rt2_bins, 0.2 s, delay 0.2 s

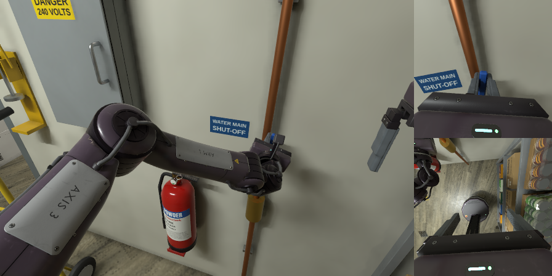R 478 -185 1295, 0 0 -100, 0 -100 0, 110. L 786 29 1125, 100 0 0, 0 -96 -28, 16. Camera 142 28 1503, 80 28 -53, 33 -94 0

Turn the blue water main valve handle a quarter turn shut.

0 128 128 128 128 128 128 0 129 123 125 150 128 128 255
